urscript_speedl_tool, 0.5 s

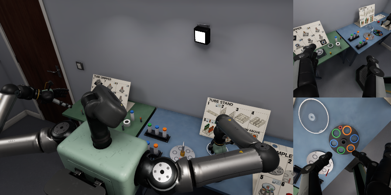R 381 942 710, 8 99 9, 26 7 -96, 52, tips 0 -36 145, 23 102 129, 0 34 147, -23 103 129. L -510 639 924, 73 54 43, 47 6 -88, 126, tips 0 76 145, 23 -74 147, 0 -74 147, -23 -74 147. Base. Camera 1092, -2 57 82, 100 4 0

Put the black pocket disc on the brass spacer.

speedl(in_tool([-0.004, 0.014, 0.131, -0.11, -0.17, 0.17]), a=5) # right
rq_move(149) # right
set_thumb([0.000, 0.000, 0.000]) # right
set_index([0.000, 0.000, 0.000]) # right
set_middle([0.000, 0.000, 0.000]) # right
set_ring([0.000, 0.000, 0.000]) # right
speedl(in_tool([0.000, -0.001, 0.001, 0.00, 0.00, 0.00]), a=5) # left
rq_move(0) # left
set_thumb([0.000, 0.000, 0.000]) # left
set_index([0.000, 0.000, 0.000]) # left
set_middle([0.000, 0.000, 0.000]) # left
set_ring([0.000, 0.000, 0.000]) # left
set_base([0.000, 0.000, 0.000])
